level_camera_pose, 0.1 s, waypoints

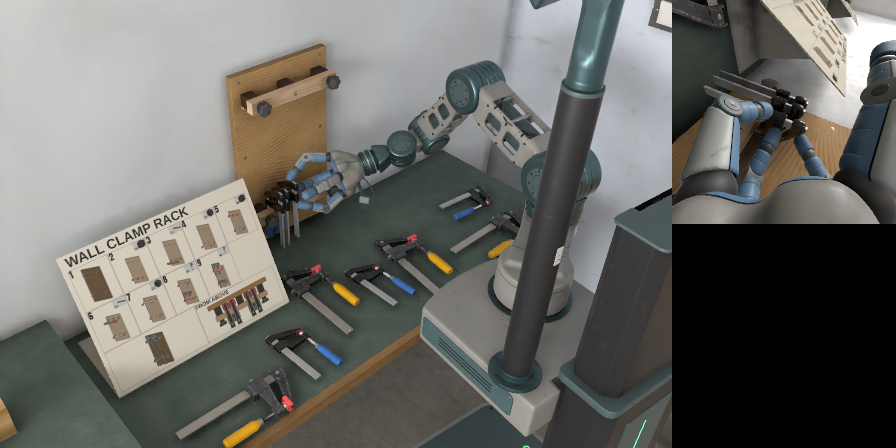R -85 941 1346, -93 28 -25, -36 -84 40, 48, tips 0 -33 157, 123 0 138, 0 34 156, -19 0 158. Base. Camera 1119, 0 61 79, 100 0 0
R479735587407528475464416540048t500500500i500500500m500500500r500500500 B500500500

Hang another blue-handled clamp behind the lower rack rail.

R479737587407527475465415540034t500519492m501469484r501500500
